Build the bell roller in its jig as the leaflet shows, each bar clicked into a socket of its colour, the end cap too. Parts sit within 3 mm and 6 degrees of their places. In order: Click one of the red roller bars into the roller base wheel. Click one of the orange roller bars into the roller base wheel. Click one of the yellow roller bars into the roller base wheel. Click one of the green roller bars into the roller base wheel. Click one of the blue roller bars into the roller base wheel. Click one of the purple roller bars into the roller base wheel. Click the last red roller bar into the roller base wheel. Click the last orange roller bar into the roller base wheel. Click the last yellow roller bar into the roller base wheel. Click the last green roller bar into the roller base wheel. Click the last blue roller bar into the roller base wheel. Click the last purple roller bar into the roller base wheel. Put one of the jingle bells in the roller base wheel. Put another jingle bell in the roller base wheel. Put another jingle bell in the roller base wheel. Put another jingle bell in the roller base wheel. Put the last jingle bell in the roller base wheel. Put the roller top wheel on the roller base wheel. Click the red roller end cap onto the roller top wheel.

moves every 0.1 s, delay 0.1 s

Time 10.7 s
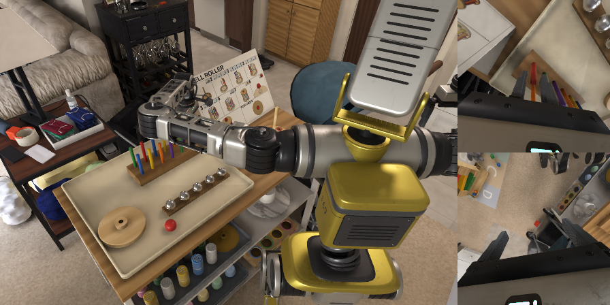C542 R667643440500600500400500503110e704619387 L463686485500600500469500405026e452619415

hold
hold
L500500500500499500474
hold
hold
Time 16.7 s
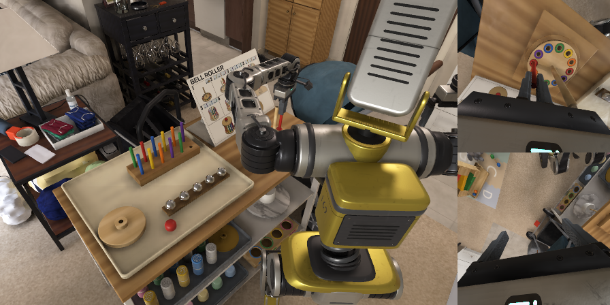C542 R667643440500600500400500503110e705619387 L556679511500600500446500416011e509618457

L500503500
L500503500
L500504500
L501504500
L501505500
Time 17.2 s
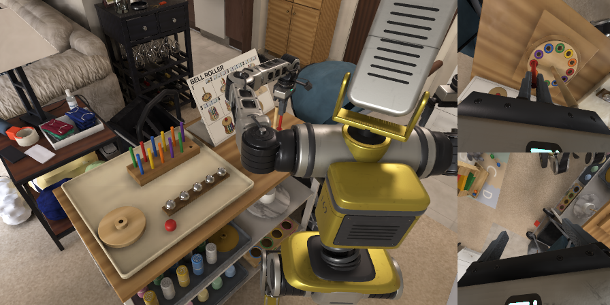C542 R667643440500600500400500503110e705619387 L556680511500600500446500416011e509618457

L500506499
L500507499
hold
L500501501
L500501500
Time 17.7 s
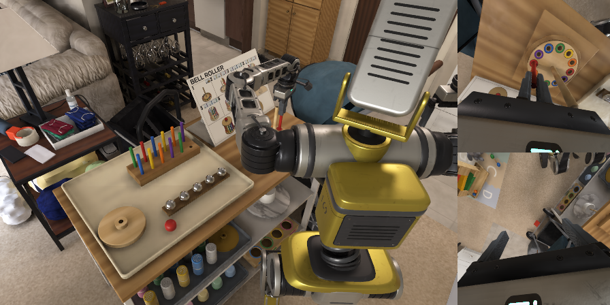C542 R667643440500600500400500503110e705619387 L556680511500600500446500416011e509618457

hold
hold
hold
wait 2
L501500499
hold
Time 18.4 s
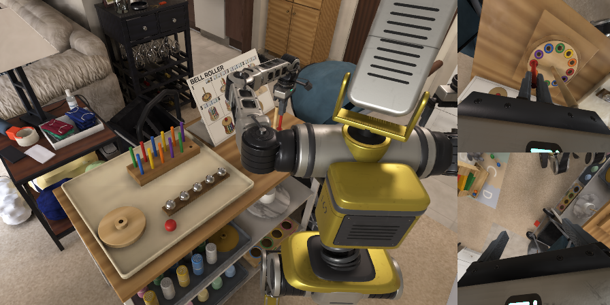C542 R667643440500600500400500503110e705619387 L556680511500600500446500416011e509618457

hold
L500499500
hold
hold
hold
L500499500
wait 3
L500500500
L500501500500500500515
L500501500500500500513
hold
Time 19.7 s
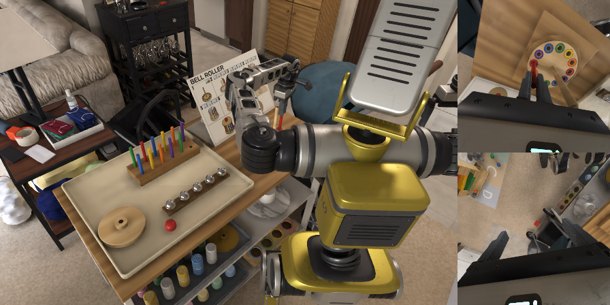C542 R667643440500600500400500503110e705619387 L557680511500600500446500416026e509618457

hold
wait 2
L500496500
L500490500
L500481500
L500473500
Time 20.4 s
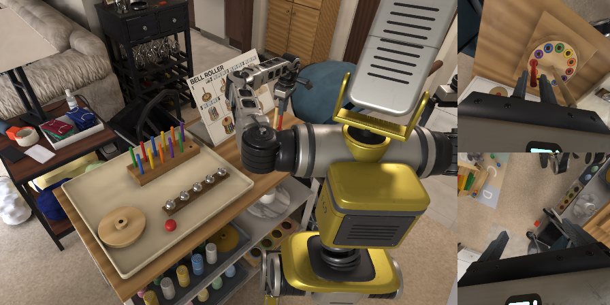C542 R667643440500600500400500503110e705619387 L557677511500600500446500416024e509616457

L497465499
L493461498
L487466497499499500500
L480474496
L471484495500498500500
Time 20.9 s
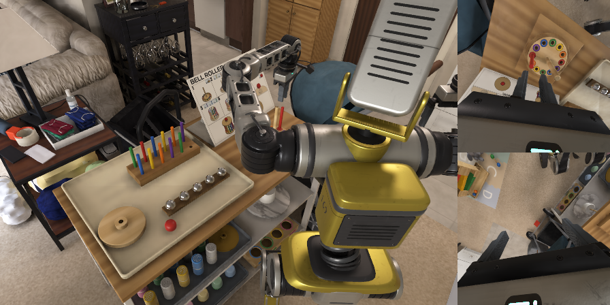C542 R667643440500600500400500503110e705619387 L552659510500600500447500415024e504608455

L464492493500497500500
L457499491500497500500
L452502489500497500500
L449503489499497500500
L449503489499497500500
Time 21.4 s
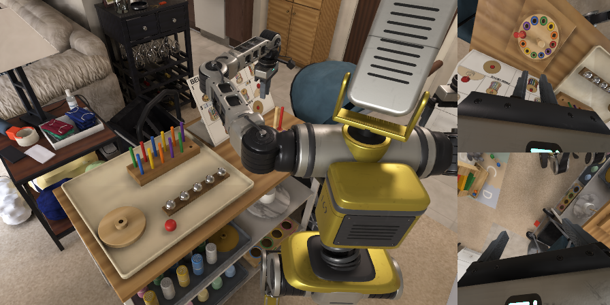C542 R667643440500600500400500503110e705619387 L530657505500600501451501413024e484608448

L449502489500496500500
L449502488500496500500
L449502488499497500500
L450502489499497500500
L450503489500496501500
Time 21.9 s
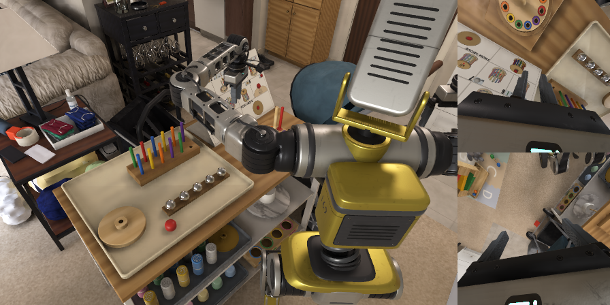C542 R667643440500600500400500504110e705619387 L503658499501600500457500410024e466610435

L450503489500496501500e479500476
L450503489500497500500
L450502490500497500500
L450502489500496500500
L450503488500496500500
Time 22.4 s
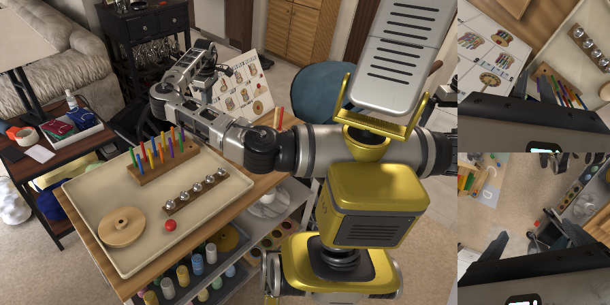C542 R667643440500600500400500503110e705619387 L476659493500600500463500407024e456611423

L451504489500497501500
L455506490500497501500
L463512492500497500500
L470519493500498500500
L478528495
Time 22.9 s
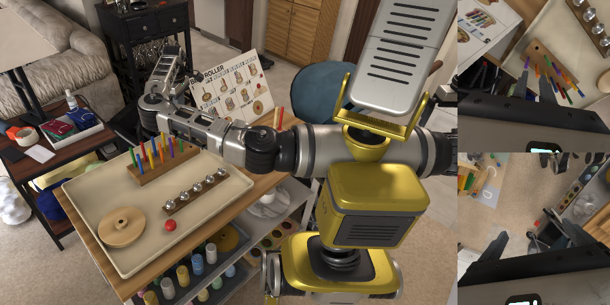C542 R667643440500600500400500503110e705619387 L452664488500600500468500405024e452614416

L484535497500499501500
L492536499
L497533499
L499527500500500500500
L500521500e501502503
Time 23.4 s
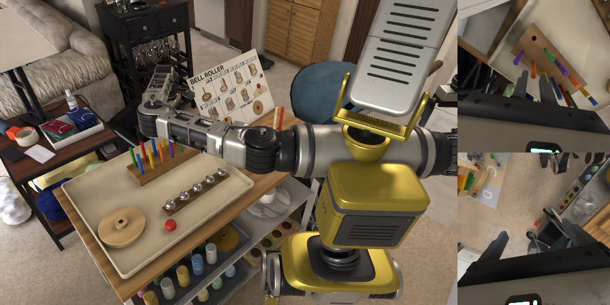C542 R667643440500600500400500503110e705619387 L446681487500600500469500405024e452618415

L501514501
L500508501
L500504500
hold
hold
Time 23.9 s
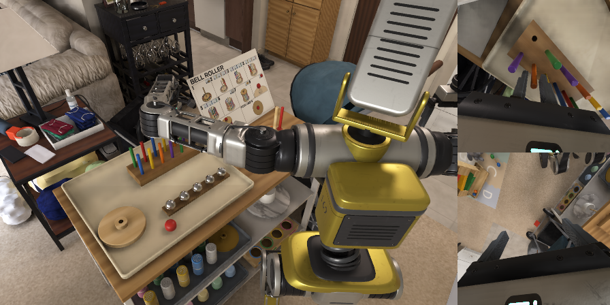C542 R667643440500600500400500503110e705619387 L446687487500600500469500405024e453619416

L500500500500500500476
hold
hold
hold
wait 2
L500495500
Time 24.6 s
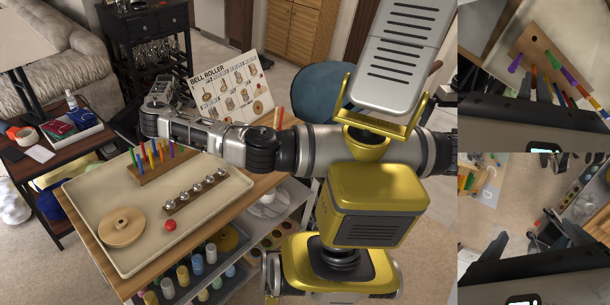C542 R667643440500600500400500503110e705619387 L446687487500600500469500405011e453619416

L500490500
L499482500
L500475500
L503472500
L508474501
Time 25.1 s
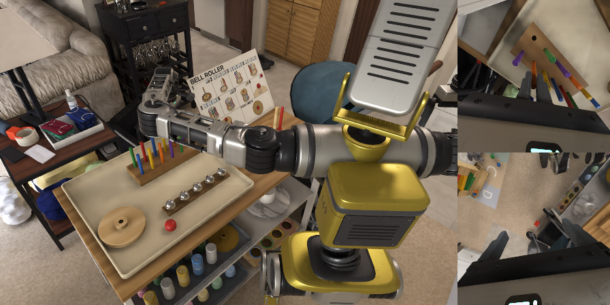C542 R667643440500600500400500503110e705619387 L447677487500600500469500405011e452616415

L516481501
L524489502
L534494504
L543498506
L548501508
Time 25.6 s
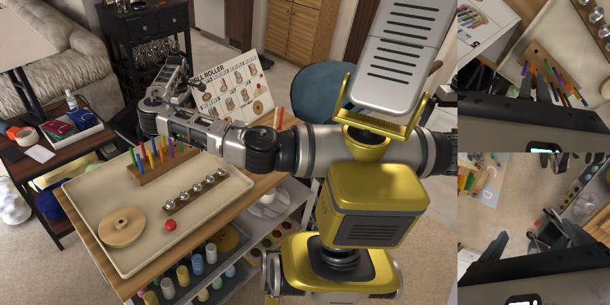C542 R667643440500600500400500503110e705619387 L462670489499600500469500405011e453615417

L549502510
L550502512e513496521
L550502514
L549502515
L549503514
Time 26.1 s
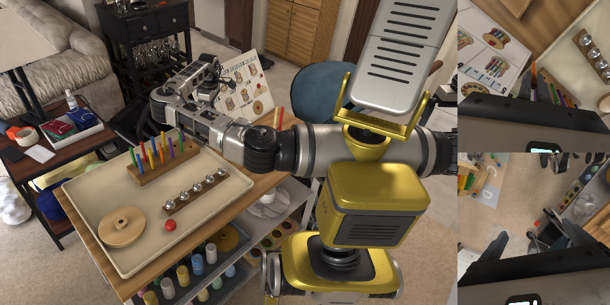C542 R667643440500600500400500503110e705619387 L489672495499600500469500405011e461614429

L549502514
L549501514
L549502515
L549502515
L549503515
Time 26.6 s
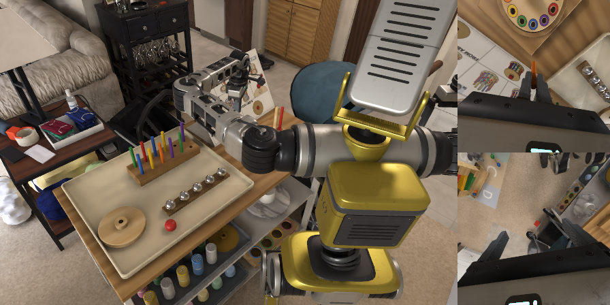C542 R667643440500600500400500503110e705619387 L515673503500600500469500405011e475615443

L549502515
L547502514
L544502513e537498517
L539502512
L533501511
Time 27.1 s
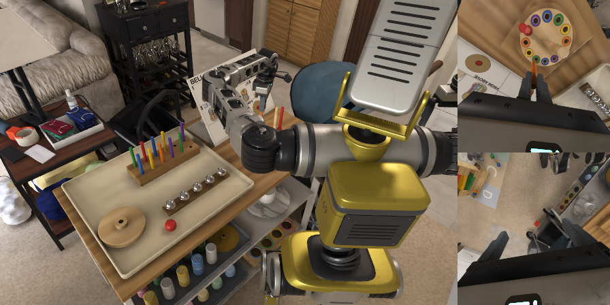C542 R667643440500600500400500503110e705618387 L540674510500600500470500405011e496615454

L526501508
L520500506
L514500504
L508501503
hold
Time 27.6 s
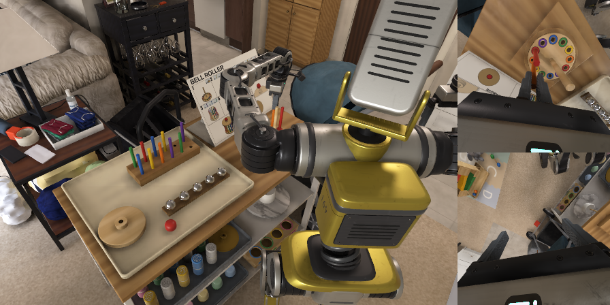C542 R667643440500600500400500503110e705618387 L549674513500600500470500405011e506615456

L501500500
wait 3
L500502500
L500505500
L499506500
L499505500
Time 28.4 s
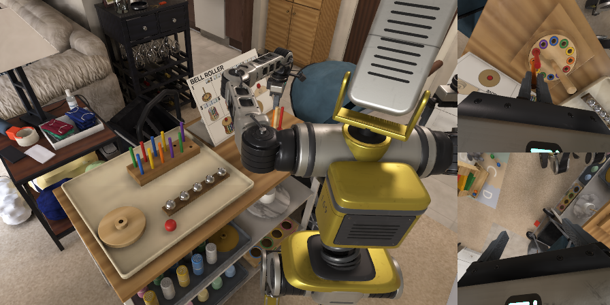C542 R667643440500600500400500503110e705618387 L550676514500600500469500405011e506616456

L500505500
L500504500
L500504500
L500503500
L500504500
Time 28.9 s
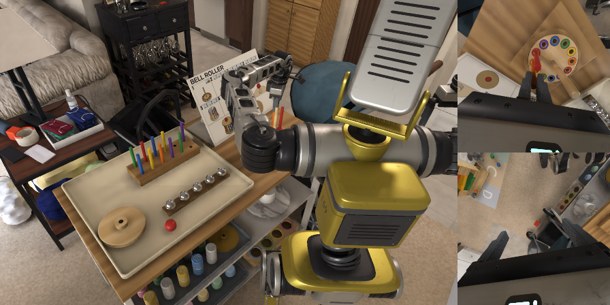C542 R667643440500600500400500504110e705618387 L550678513500600500469500405011e506617456

L500504500
L500504499
L500503499
L500502500
L500502500
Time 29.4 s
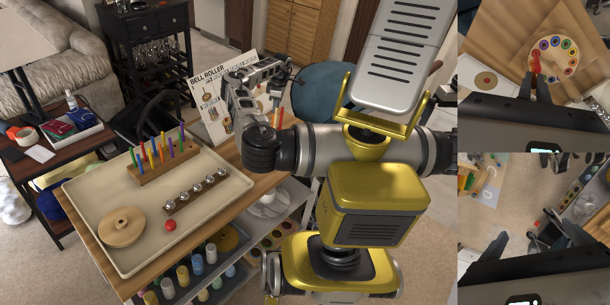C542 R667643440500600500400500503110e705618387 L550680513500600500469500405011e506618456

L500503500
L500504500
L499504500
L499505500
L499506500
L499507500
L500500500
hold
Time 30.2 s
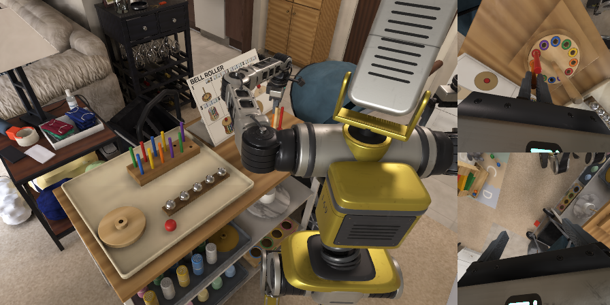C542 R667643440500600500400500503110e705618387 L550680513500600500469500405011e506618456

hold
hold
hold
hold
hold
hold
L499500500
L499499500
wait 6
L500500500
L500500500500500500514
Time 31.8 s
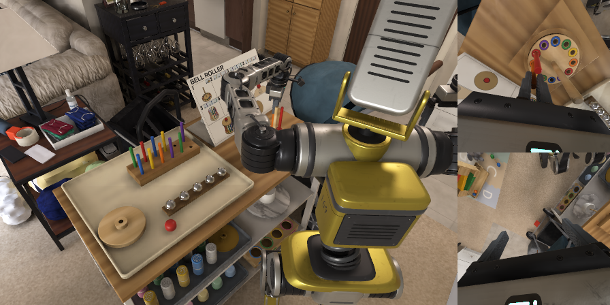C542 R667643440500600500400500503110e705618387 L549680513500600500469500405011e506618456

hold
hold
L500501500
hold
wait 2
L501496500
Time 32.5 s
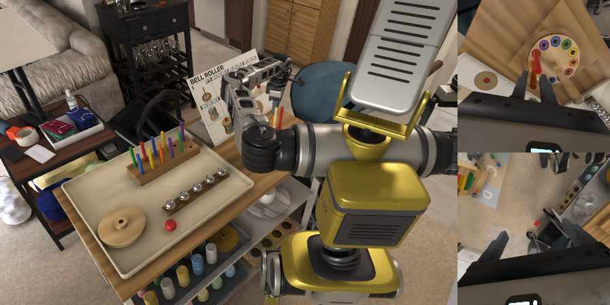C542 R667643440500600500400500503110e705618387 L549680513500600500470500405025e506618456

L501490500
L500482500
L498476499
L493476498500499500500
L486480496
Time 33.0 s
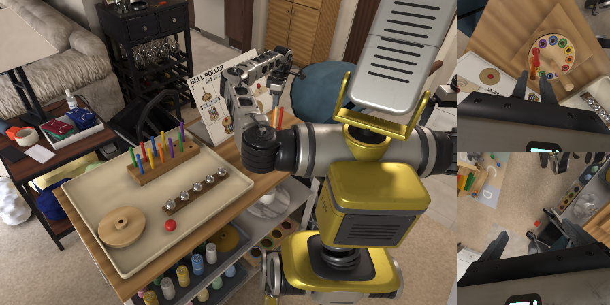C542 R667643440500600500400500503110e705618387 L548670513500600500470500405025e504614456

L474486493500497500500
L465491489500496500500
L457496487499496500500
L452500486499496500500
L450502485500496500500
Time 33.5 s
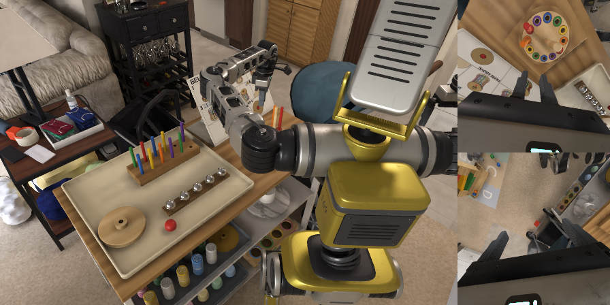C542 R667643440500600500400500503110e705618387 L529666507500600500476500403025e486612449

L450502484500496500500
L451502484499495500500
L451502484499495500500
L450502484500496500500
L450502484500496500500
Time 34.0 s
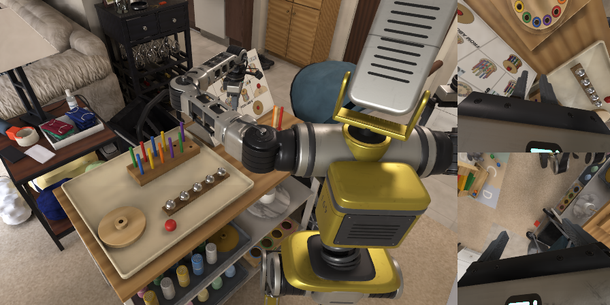C542 R667643440500600500400500504110e705618387 L502667499500600500484500401025e466613436

L451502484499495500500
L451502485499495500500
L451502485500496500500
L451502485500496500500e484498474
Re500500500 L451502486500496501500
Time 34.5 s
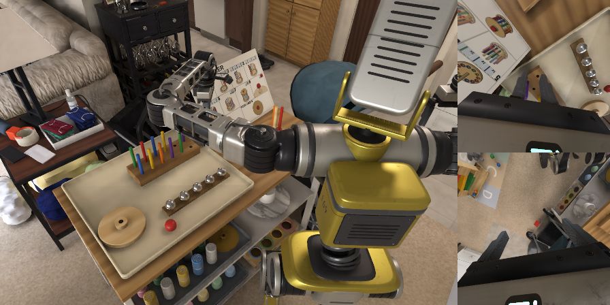C542 R667643440500600500400500503110e705619387 L475668490501600500492500400025e455614421

L451501486500495501500
L450502485500495500500
L450503485500496500500
L454504487500496500500
L459506488500496500500
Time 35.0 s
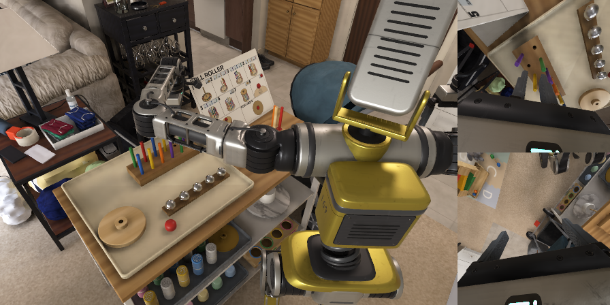C542 R667643440500600500400500503110e705618387 L449670483500600500501500400025e450614410

L468512490500497501500
L477518492500498501500
L487524496
L495527498
L499525500
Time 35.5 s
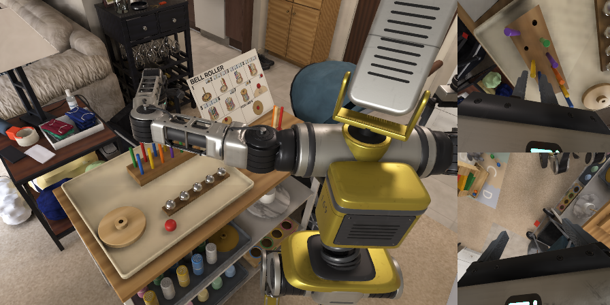C542 R667643440500600500400500504110e705618387 L438680479500600500504500400025e449617408

L500520500
L500514500
L500509500
hold
L500501500
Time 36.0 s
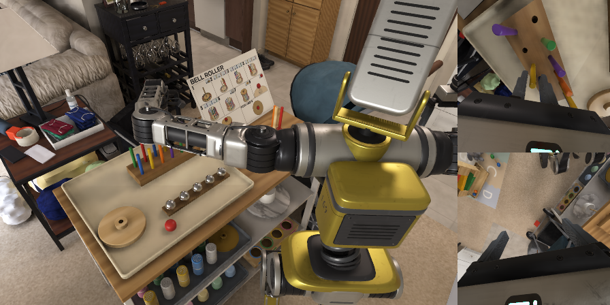C542 R667643440500600500400500503110e705618387 L438687479500600500504500400025e450618409

L500500500500500500475
hold
hold
hold
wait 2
L500496500
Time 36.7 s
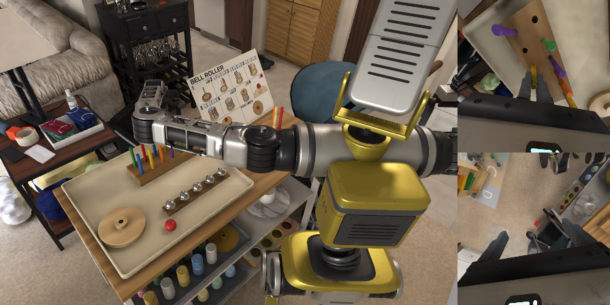C542 R667643440500600500400500503110e705618387 L438687479500600500504500400011e450618409

L500490500
L500481500
L501474500
L504472501
L508475502
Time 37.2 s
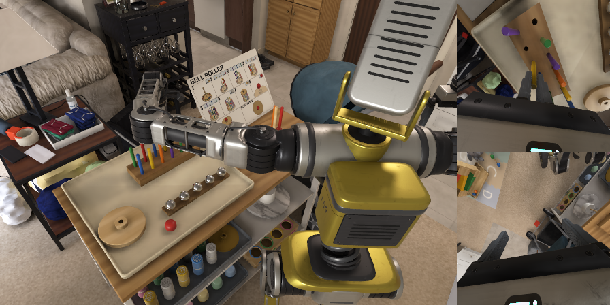C542 R667643440500600500400500503110e705618387 L439677479500600500504500400011e449616408

L515482505
L524489507
L535495511
L543499514
L547502515e508497517
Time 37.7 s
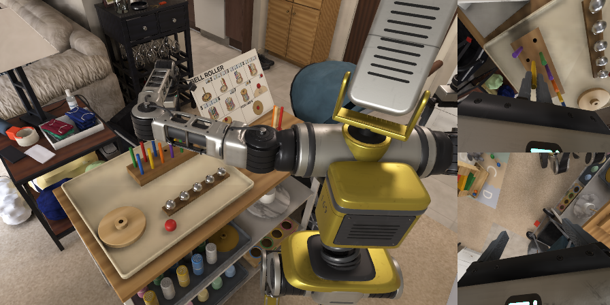C542 R667643440500600500400500504110e705618387 L453671484499600500504500400011e451615412

L549502515e509496520
Re500501501 L550502516
L549503516
L549502516
L550501516e518497526
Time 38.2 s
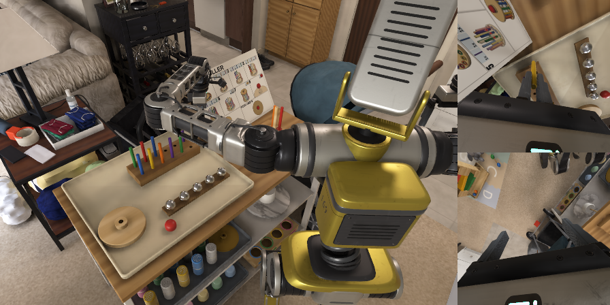C542 R667643440500600500400500503110e705618387 L480672493500600500504500400011e457615424

L550502516e521496528
L550502516
L549502516
L549502516
L549503515
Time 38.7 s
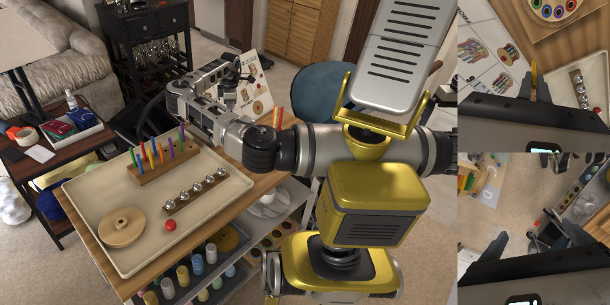C542 R667643440500600500400500503110e705618387 L507673501500600500504500400011e470614439

L549502515
L547501515
L545502514
L540502512
L534501511
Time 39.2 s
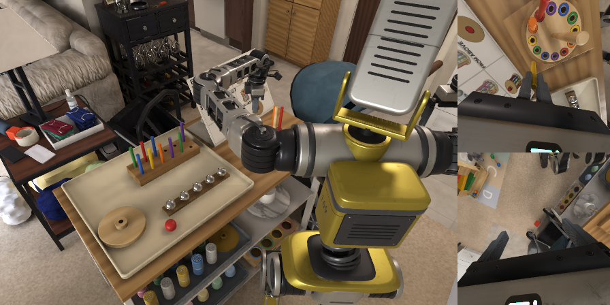C542 R667643440500600500400500503110e705618387 L532674509500600500504500400011e489616451

L526500509
L520501506
L514501504
L509500503
hold
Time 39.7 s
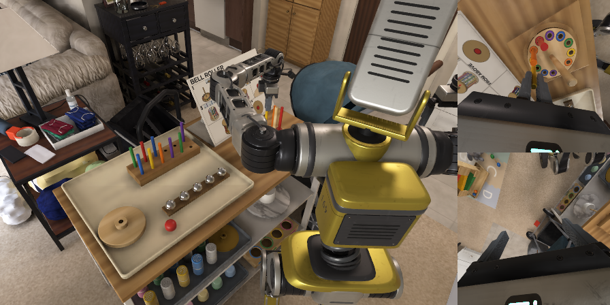C542 R667643440500600500400500503110e705618387 L542675512500600500504500400011e498616455

hold
hold
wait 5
L500501500
L499503500
L499505501
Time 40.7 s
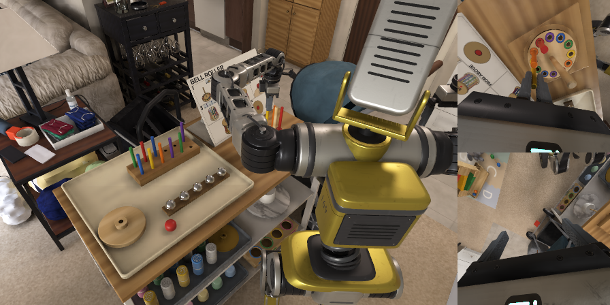C542 R667643440500600500400500503110e705618387 L542675512500600500504500400011e498616455

L499506501
L500505500
L500504500
L500504500
L500504500
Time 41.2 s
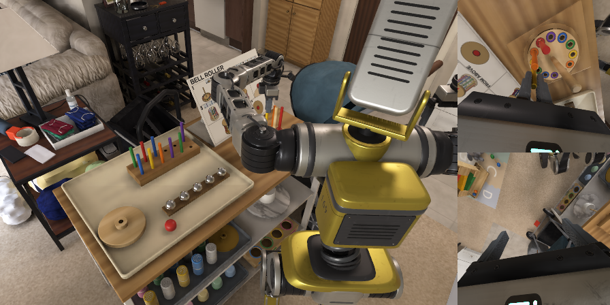C542 R667643440500600500400500503110e705618387 L542678512500600500504500400011e498617455

L500504500
L500504500
L500503500
L500503500
L500503500
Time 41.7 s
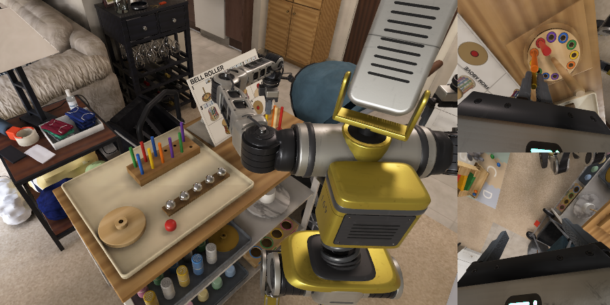C542 R667643440500600500400500503110e705618387 L542680512500600500504500400011e498618455

hold
L500503500
L500504500
L499504500
L499505500
L499506500
